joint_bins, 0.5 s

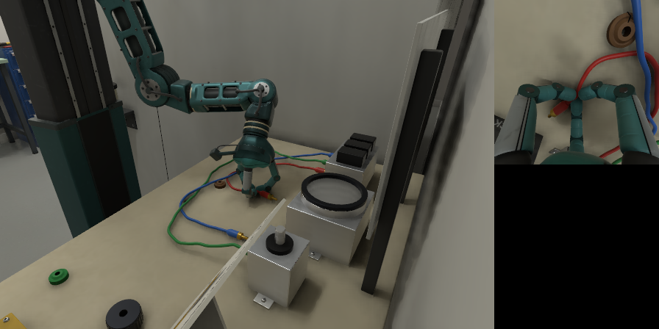R joints -13 9 85 -40 -99 -84, 431 7 -2, 2 0 -100, -4 100 0, 5, tips 0 -10 136, 11 6 136, -9 5 135. Torso joints 841. Base. Camera 669 -585 429, -35 80 -48, 92 40 -1

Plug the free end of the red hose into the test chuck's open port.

129 128 142 126 120 117 0 128 128 128 128 128 128 128 128 128 128 128 128 128
